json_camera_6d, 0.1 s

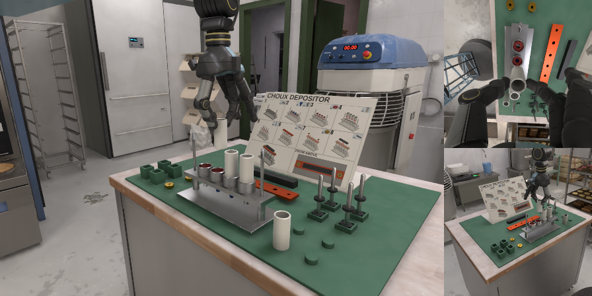R -4 -71 706, 3 96 28, 70 -22 68, 27, tips 0 -27 175, 30 100 175, 0 24 177, -30 99 175. Camera 1277, -2 -96 -28
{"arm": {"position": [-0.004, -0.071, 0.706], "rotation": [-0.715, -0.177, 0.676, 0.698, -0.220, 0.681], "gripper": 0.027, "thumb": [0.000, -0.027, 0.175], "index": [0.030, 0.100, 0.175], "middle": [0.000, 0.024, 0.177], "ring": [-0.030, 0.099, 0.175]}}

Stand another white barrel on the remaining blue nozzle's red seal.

{"arm": {"position": [-0.012, -0.033, 0.725], "rotation": [-0.698, -0.185, 0.692, 0.716, -0.217, 0.664], "gripper": 0.013, "thumb": [0.000, -0.014, 0.171], "index": [0.030, 0.099, 0.175], "middle": [0.000, 0.004, 0.170], "ring": [-0.030, 0.099, 0.175]}}
